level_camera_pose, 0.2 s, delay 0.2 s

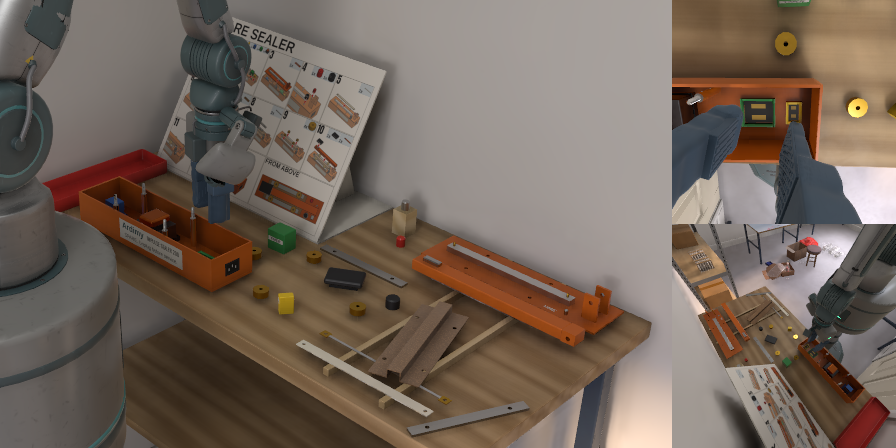R -149 785 1498, -1 100 1, 53 1 -85, 34. Base. Camera 895, 2 47 88, 100 -4 0
R463696625499600501553501415034 B500500500

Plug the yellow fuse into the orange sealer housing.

R480697609500600500533500406029
